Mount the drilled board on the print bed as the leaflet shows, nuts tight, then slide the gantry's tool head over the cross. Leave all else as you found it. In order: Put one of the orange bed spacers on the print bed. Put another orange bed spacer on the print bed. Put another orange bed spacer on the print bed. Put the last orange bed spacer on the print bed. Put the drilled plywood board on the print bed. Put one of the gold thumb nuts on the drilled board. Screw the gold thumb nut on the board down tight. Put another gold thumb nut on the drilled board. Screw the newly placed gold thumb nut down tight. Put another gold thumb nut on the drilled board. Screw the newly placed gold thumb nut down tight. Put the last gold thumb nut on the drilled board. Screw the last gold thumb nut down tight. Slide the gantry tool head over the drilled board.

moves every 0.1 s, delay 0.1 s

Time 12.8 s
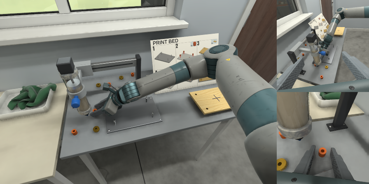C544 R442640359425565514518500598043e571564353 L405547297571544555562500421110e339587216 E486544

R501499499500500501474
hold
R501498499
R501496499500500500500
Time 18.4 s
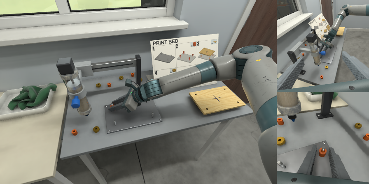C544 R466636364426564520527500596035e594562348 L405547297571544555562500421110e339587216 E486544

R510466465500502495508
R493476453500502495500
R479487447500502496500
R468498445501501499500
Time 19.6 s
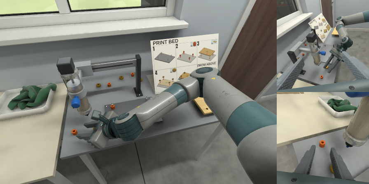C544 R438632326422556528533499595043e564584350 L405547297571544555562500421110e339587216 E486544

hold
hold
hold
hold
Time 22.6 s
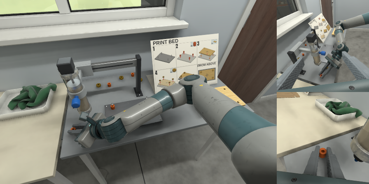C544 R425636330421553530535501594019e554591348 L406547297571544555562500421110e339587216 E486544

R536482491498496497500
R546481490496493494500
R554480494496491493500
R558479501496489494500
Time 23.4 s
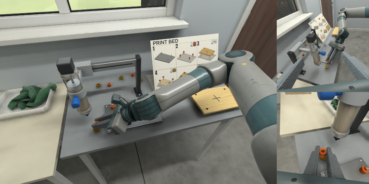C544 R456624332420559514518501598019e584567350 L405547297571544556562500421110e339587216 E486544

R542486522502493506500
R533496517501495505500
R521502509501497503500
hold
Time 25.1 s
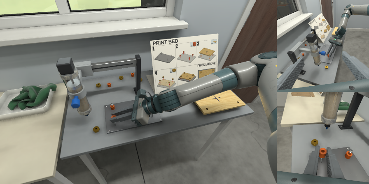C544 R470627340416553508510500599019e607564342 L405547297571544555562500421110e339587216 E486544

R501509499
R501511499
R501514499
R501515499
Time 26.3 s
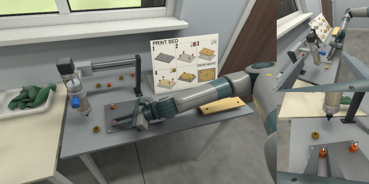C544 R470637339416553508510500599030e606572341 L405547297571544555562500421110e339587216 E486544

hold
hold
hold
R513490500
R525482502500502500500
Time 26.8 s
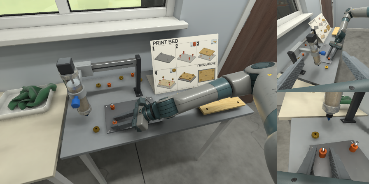C544 R470637339416553508510500599035e606572341 L405547297571544555562500421110e339587216 E486544

R532473513499507501500
R530472524498513501500
R519474538497518501500
R506478547497521501508
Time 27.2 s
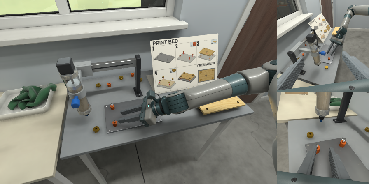C544 R479629345416553516519502598035e615566337 L405547297571544555562500421110e339587216 E486544

R493483553499522501500
R484486556500523501500
R478490556502523500500e464521518
R474493557503524500500e455523521
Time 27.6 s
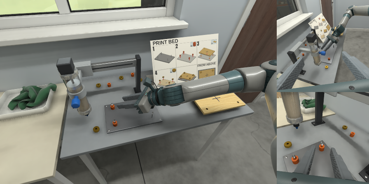C544 R477624363422553535543504590043e614568338 L405547297571544555562500421110e339587216 E486544

R472498555504524501500e450528520
R473503553505523502500e448533516
R475510551506523503500
R477515549507523504500
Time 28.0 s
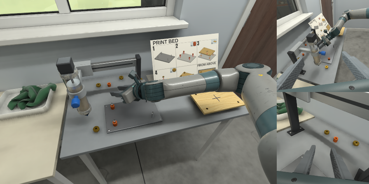C544 R468623381434550556565501576043e598575344 L405547297571544555562500421110e339587216 E486544

R479519547508522505500
R480522545508521505500
R482523541507517505500
R484520535506513504500
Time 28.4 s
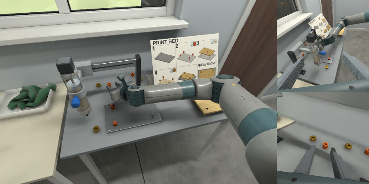C544 R460630398448542574582500557043e582589346 L405547297571544555562500421110e339587216 E486544

R490514523504508503500
hold
R499502503
hold
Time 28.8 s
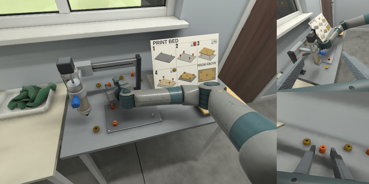C544 R457635405454538580587500549043e572597344 L405547297571544555562500421110e339587216 E486544

hold
hold
R498502504
R496504508
R494506512
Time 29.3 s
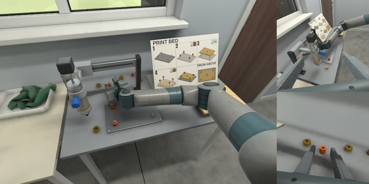C544 R456635406454538581587500549043e571597344 L405547297571544555562500421110e339587216 E486544

R494507513
R494507514501500500500
R494507513
R495505510
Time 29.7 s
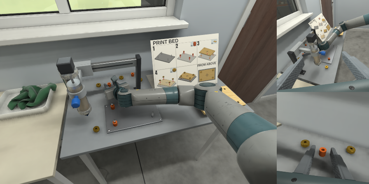C544 R454638411454537581587500549043e568598345 L405547297571544555562500421110e339587216 E486544

R497503506
hold
hold
hold
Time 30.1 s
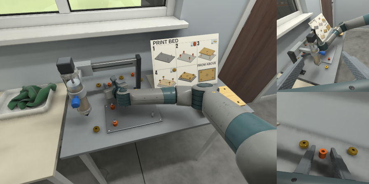C544 R453639413454537581587500549043e566598344 L405547297571544555562500421110e339587216 E486544

R501499500500500500460
R501499500500500500460
R501499500500500500465
hold
R501498499
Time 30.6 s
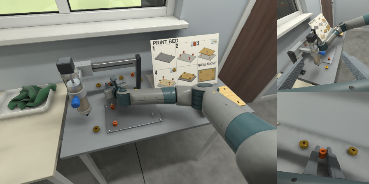C544 R453639413454537581587500549020e566598345 L405547297571544555562500421110e339587216 E486544

R501496499
R501495499
R501494499
R501495499
R501496499
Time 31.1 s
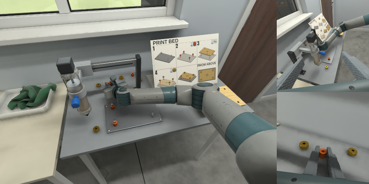C544 R453638413454537581587500549020e566598345 L405547297571544555562500421110e339587216 E486544

hold
R501498500
hold
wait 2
R507493490500499500500
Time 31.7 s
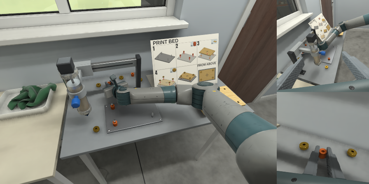C544 R453637413454537581587500549020e566597345 L405547297571544555562500421110e339587216 E486544

R515487481499498500500
R526479471498495501500
R534475466498492501500
R540472461497490501500
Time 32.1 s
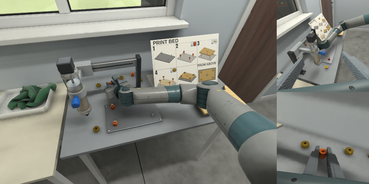C544 R456634408453538580586500551020e572596345 L406547297571544555562500421110e339587216 E486544

R543472459497488501500
R546474457498487502500
R548478457498486502500
R550484456499485502500
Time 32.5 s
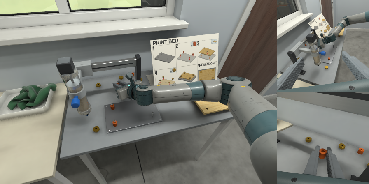C544 R470625395443539572579503561020e593588342 L405547297571544555562500421110e339587216 E486544

R551489456500484502500
R551495455502484502500
R551497454502485502500
R551497452502487501500
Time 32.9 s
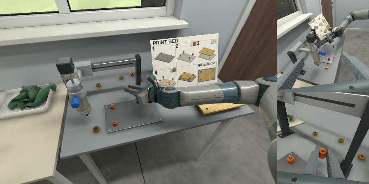C544 R487621381430538561567504574020e617582332 L405547297571544555562500421110e339587216 E486544

R550496451502489500500
R548494450502490499500
R545494451502491498500
R538499457501493498500
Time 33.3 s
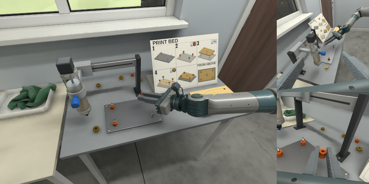C544 R503620365423536552557503582020e637576315 L405546297571544555562500421110e338587216 E486544

R530505465501495498500
R519508478
R509505489500498500500
hold
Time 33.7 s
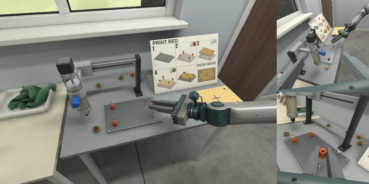C544 R514620353420537548551500586020e647571303 L405546297571544555562500421110e338587216 E486544

hold
hold
hold
R500503499
R500507499
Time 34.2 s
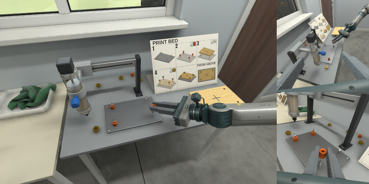C544 R515621352420537547551501586020e648571302 L405547297571544555562500421110e338587216 E486544

R500511498
R500511498501500499500
R500509498
R500507499
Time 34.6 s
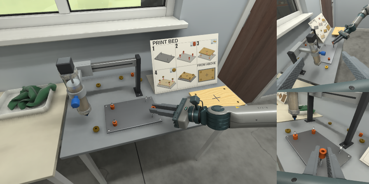C544 R514624352420537547550500586020e647573302 L405547297571544555562500421110e338587216 E486544

R501506499
R501506500
R501506499
R500507499
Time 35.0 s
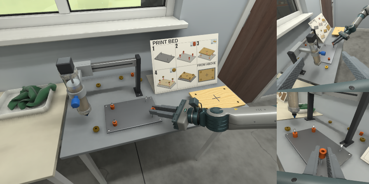C544 R515627352420538547551499586020e647574302 L405547297571544555562500421110e338587216 E486544

R500509499
R500511499
R500514499
R500515499
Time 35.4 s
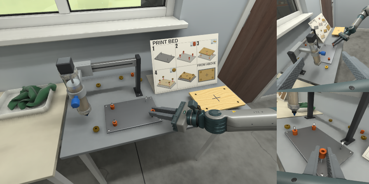C544 R514630352420538547551499586020e646576302 L405547297571544555562500421110e338587216 E486544

R501514499
R501512499
R501509500
R500507500
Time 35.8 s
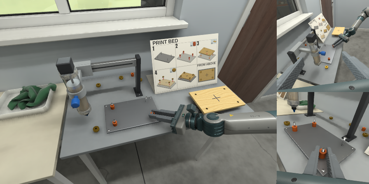C544 R514635352420537547551500586020e646579301 L405547297571544555562500421110e338587216 E486544

hold
R500501499500500500515
hold
hold
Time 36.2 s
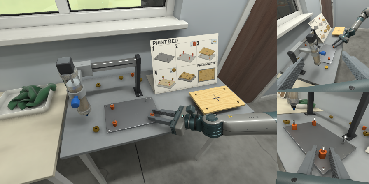C544 R514637352420538547551499586035e645581301 L405547297571544555562500421110e338587216 E486544

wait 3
R514494492499501501500
R524487487499502502500
R518471493496507505500
R500459507493512507500
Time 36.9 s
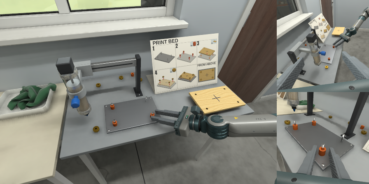C544 R518635350420537547551501586035e648578298 L405547297571544555562500421110e338587216 E486544

R478457524491517508500
R464466536489519507500e466514549
R456478543490520506500e450523562
R454487546490521504508
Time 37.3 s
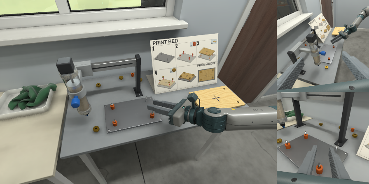C544 R512621358427536558566515573035e645578303 L405547297571544555562500421110e338587216 E486544

R454494546492523503500
R454497546494524502500
R455499543496524501500
R457502541498525500500
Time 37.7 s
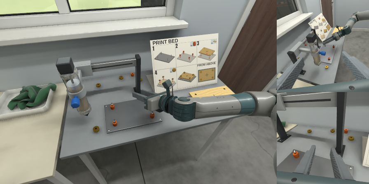C544 R496619374443540572582524552043e623587325 L405547297570544555562500421110e338587216 E486544

R462504538500525500500
R468507536502525500500
R477509534504525500500
R484511533505525500500
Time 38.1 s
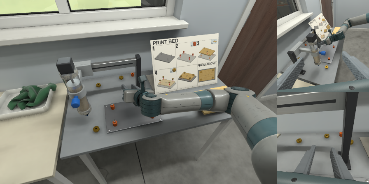C544 R484621387465540584593524527043e595597338 L405547297571544555562500421110e339587216 E486544

R492514533506524500500
R497516535507524499500
R502518539507524497500
R505519542506524495500
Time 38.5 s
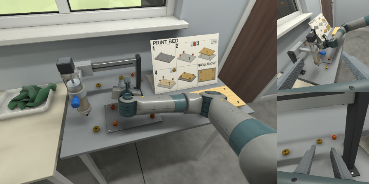C544 R480626399490535593597522502043e574605340 L405547297571544555562500421110e339587216 E486544

R508519545504523492500e448502502
R509519546502522490500
R511518548500521488500
R512517548499520488500
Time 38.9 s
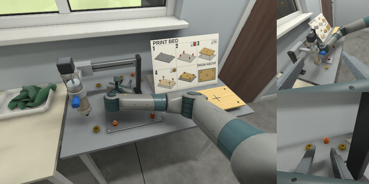C544 R482632414518531593596514477043e556607341 L405547297571544556562500421110e339587216 E486544

R514515547499517489500
R514512542500513491500
R512508528500507494500
R507504514500503497500
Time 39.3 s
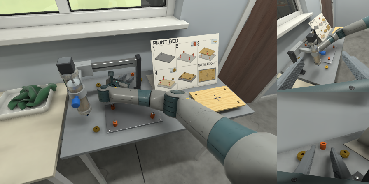C544 R486637429540528587591502458043e539604340 L406547297571544556562500422110e339587216 E486544

hold
R502500501
hold
hold
hold
